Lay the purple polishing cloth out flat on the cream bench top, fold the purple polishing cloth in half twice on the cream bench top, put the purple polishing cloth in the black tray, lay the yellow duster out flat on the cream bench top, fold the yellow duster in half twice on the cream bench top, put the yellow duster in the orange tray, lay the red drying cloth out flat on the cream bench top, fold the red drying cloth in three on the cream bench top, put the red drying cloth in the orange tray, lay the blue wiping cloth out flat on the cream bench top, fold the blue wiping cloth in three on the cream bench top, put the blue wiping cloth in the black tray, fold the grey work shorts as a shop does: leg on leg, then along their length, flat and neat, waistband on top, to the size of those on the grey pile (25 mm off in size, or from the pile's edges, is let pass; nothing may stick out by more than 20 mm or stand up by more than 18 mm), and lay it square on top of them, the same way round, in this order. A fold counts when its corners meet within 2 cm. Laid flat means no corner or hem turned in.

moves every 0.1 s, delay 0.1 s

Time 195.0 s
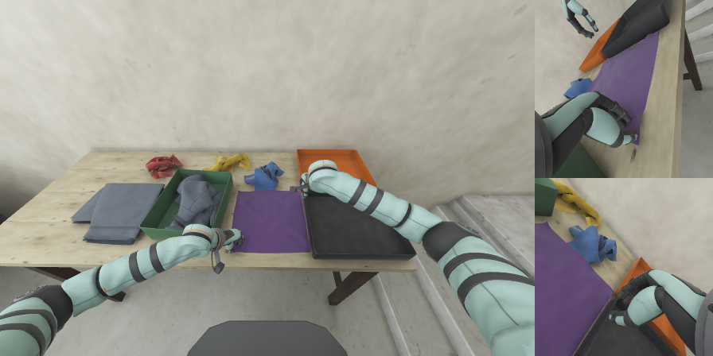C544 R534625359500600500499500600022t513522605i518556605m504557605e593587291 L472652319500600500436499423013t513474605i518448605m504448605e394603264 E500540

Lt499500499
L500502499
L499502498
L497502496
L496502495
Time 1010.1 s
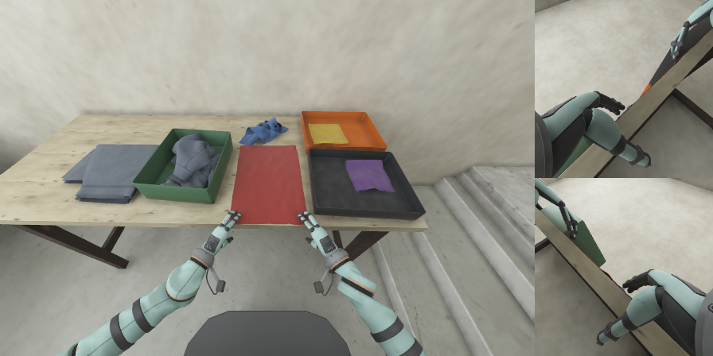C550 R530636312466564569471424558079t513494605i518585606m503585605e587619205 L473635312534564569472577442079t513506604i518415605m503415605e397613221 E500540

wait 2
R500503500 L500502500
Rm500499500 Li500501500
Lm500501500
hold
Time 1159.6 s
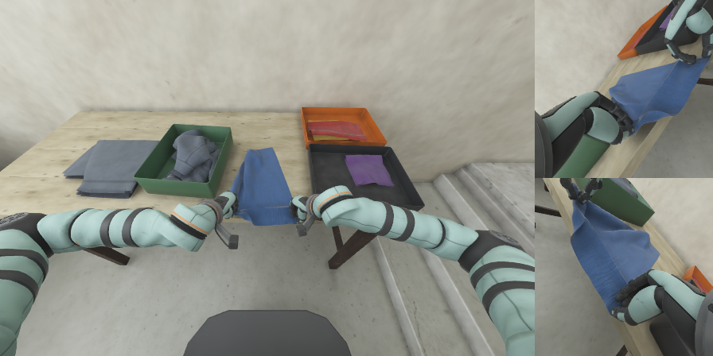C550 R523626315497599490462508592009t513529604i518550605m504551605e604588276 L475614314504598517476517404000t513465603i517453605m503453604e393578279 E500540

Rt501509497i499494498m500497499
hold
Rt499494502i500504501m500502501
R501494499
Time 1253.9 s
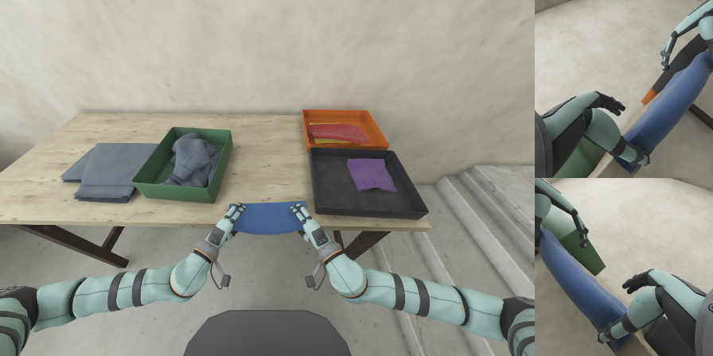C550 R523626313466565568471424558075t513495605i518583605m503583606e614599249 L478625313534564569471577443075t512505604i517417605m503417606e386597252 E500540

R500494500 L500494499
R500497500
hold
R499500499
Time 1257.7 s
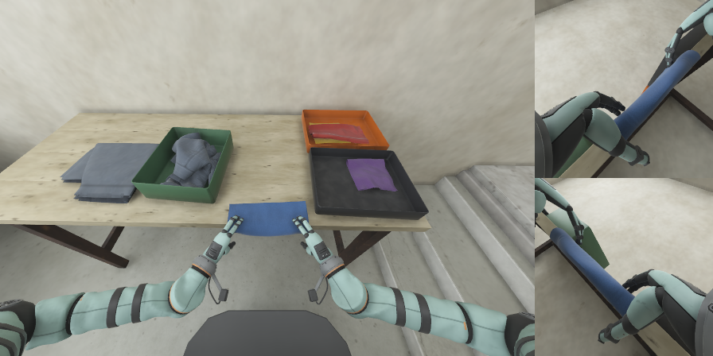C550 R525635307466565568471424558075t512496604i518583605m503583606e614601243 L475634307534564569472577442075t512505604i517417605m503417606e386599247 E500540

L500502499
R500502499 L500503499
hold
hold
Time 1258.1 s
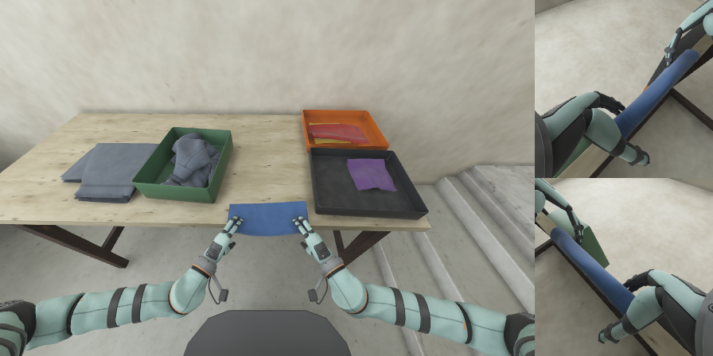C550 R525635307466565568471424558075t512496604i518583605m503583605e614601243 L475634307533564569472577442075t512505604i517417605m503417606e386599247 E500540

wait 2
R500502500 L500502501
R500503501 L500502502
R500503503m500500499 L500502503
R500502504i500499500 L500502504
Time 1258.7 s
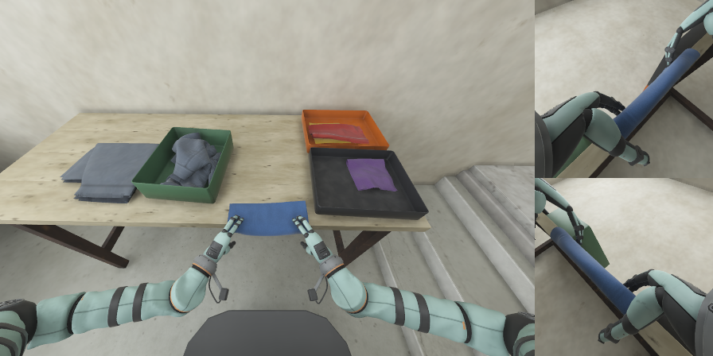C550 R525635307466565568471424558075t512496604i518584605m503584605e614601243 L475634307533564569472577442075t512505604i517417605m503417606e386599247 E500540

R500502504m500499500 L500503505
R500502504 L500503506
R500502504 L500503506
R500503505i499499500 L500502505i500501500m500501500
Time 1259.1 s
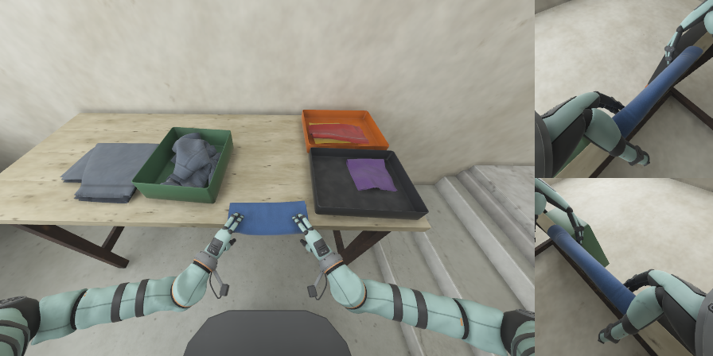C550 R525635309466565569471424558075t512496604i518583605m503583605e614601244 L475635310534564569472577442076t512505604i518416605m503416605e387599248 E500540

R500503504 L500502505
R500502503 L500502504
hold
Lm500501500
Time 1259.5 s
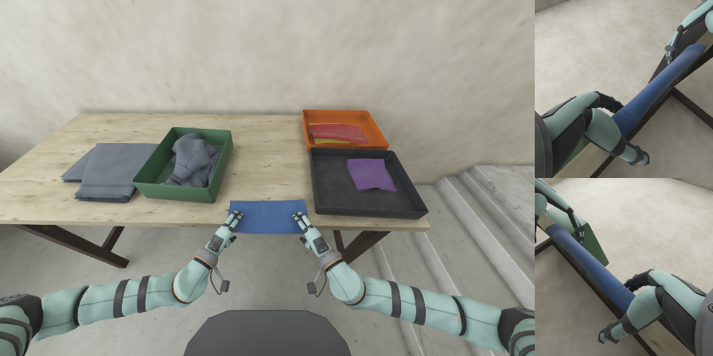C550 R525635311466565569471424558075t512496604i517583605m504583605e613601245 L475635312534564569472577443075t512504604i518417605m503416605e387599249 E500540

L500503500
Rm500499501
Ri500499501 Lm500502500
R500503501m500498501 L500502501
R500503503 L500502503
R500502504m500498500 L500503504500500501500i501501500
R500502505 L501503505
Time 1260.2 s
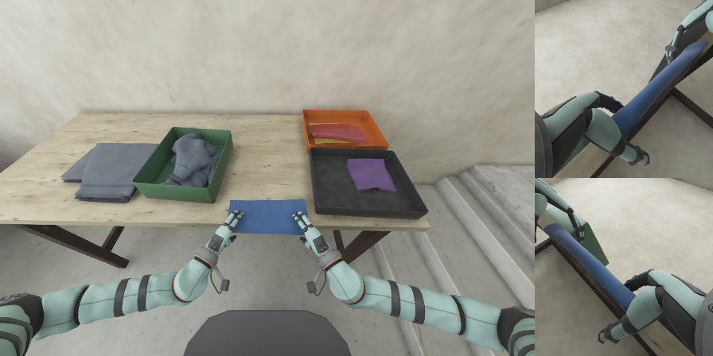C550 R525635312466564569471424558075t512496604i517584606m504584606e613601246 L475635313534564569472577443075t512504604i518417605m504417605e387599250 E500540

R500503505 L501503505
R500503504500501500500i501498500 L500502505
R500503503 L500502504
Li500502501
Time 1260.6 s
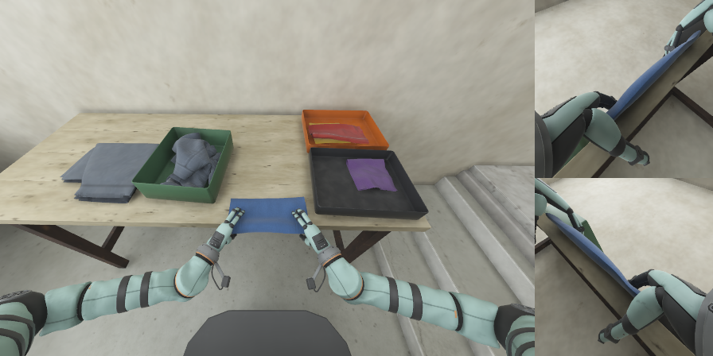C550 R525635314467564569472423558075t512496604i518583606m504583605e613601246 L475635315533564569472577443075t512504604i518417605m504417605e388599251 E500540

Ri500499500
R500502500m499498500 Li499502501
hold
Ri500499500 L500502500m499501501
R499501499 L500500499i500502500
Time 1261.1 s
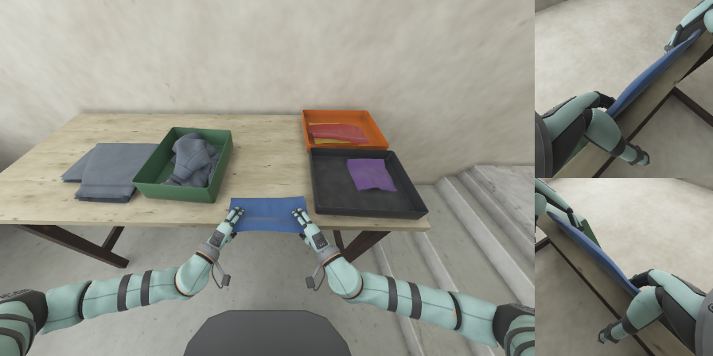C550 R525635314467564569472423558074t512496604i518583605m503583605e612601247 L476635315533564569472577443075t512504604i518417606m504417605e388599251 E500540

R498499498m500499500 L501497497
R497496498500499499500 L503495496499500500500m500501500
R496494498i500501500m500501500 L503493495i500499500
R496493498 L503492495m501499499
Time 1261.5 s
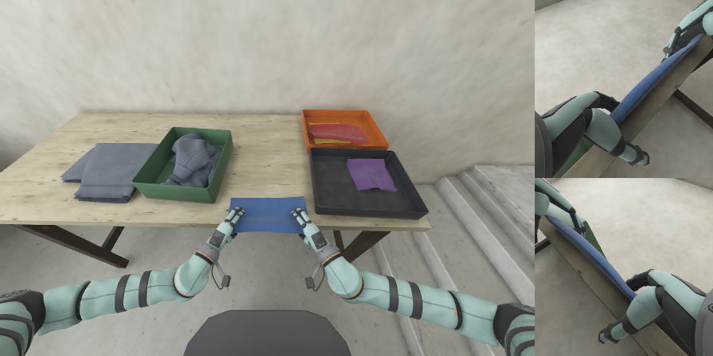C550 R524633314467565569471424558074t512496604i518582605m503582605e613601247 L476633314533565569471576442073t512504604i518419606m503418606e387599250 E500540

R497490498m500501500 L503490496
R498488499 L501489498m500499500
R500487500 L500488500
R500486500 L500487500e496493506
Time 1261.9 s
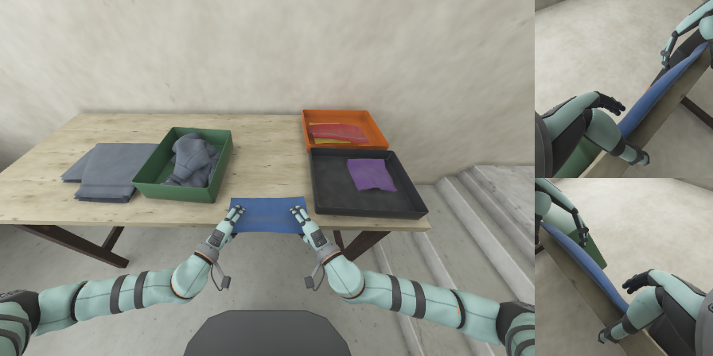C550 R523628313467565569470424558075t512496604i518583605m503583605e613600247 L477628313533565569471576442075t512504604i518417606m504417605e387598250 E500540

R500488499 L500488500
R500491499500500500500 L500491500
R499494500e502495505 L500493500
R500497500
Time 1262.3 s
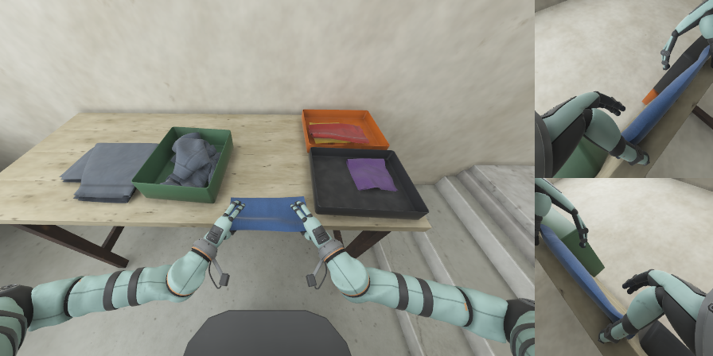C550 R523623313467565568471424558075t512496604i518583605m503583605e614599248 L477622313533565569471576442075t512504604i518417606m503417605e385596252 E500540

R500500499
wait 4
R500500499 L500500499
hold
hold
R501504497t500502500i500498500m500498500 L500504496t500498500m500501500
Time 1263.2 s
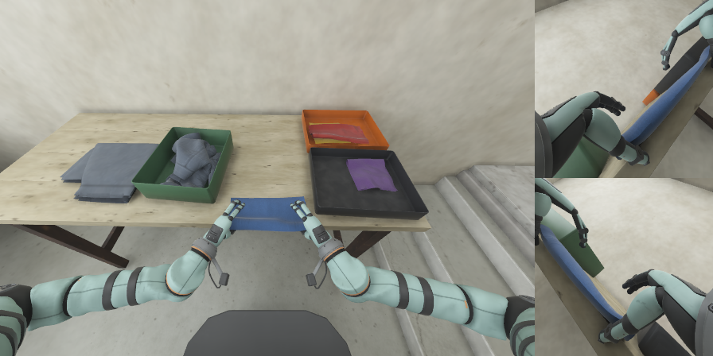C550 R523623313467565568471424558075t512496604i518583605m503583605e614598249 L477622313533565569472576442075t512504604i518417606m503417605e385595252 E500540

R502507494t500508500i500492500m500493500 L499508494t500492500i500506500m500507500
R502508493t500512500i500488500m500488500 L499509493t500488500i500511500m500512500
R502508494500500501500t500512500i500488500m500488500 L499510493t500488500i500510500m500512500
R502509495t500512500i500488500m500488500 L499510495t500488500i500510500m500512500
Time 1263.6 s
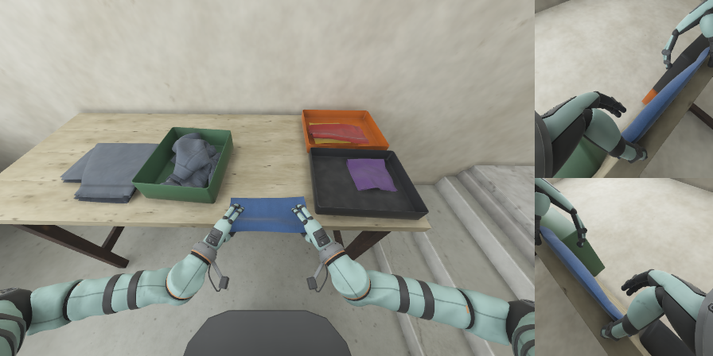C550 R524625312467565568471424558060t512503605i518575605m503576605e615598247 L477624311533565569472576442061t512497605i518424606m503423605e385596251 E500540

R502509496t500503500i500496500m500495500 L499509495t500489500i500510500m500511500
R501510497t500505500i500497500 L499510496t500496500i500509500m500505500
R501511498t500501500i500498500m500498500 L499510498t500497500m500504500
Rt500504500i500495500m500495500 L500506499t501500500m500501500
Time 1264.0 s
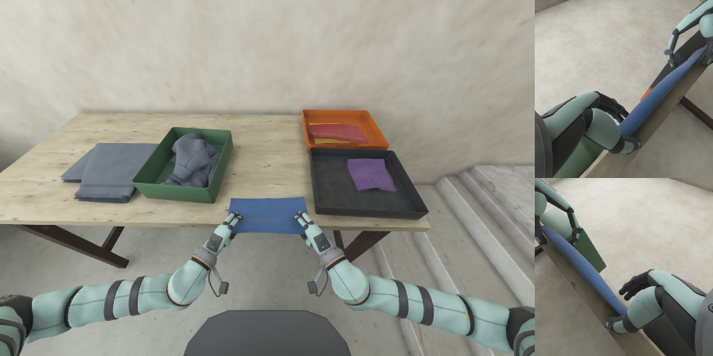C550 R524629310466565568471424558042t512512605i518566605m503566605e614600245 L476629310533565569472576442036t512485605i517436606m503437605e386598248 E500540

R500502499t500504500 Lt501495499i500504499m500503499
R500502499t500501500i500499500m500499500 Lt500501500i500502500m500501500
Rt501506499i500496499m500498499 Lt500496499i500505499m500502499
Rt500502500i500499500m500499500 Lt499500500i500499500m500500501
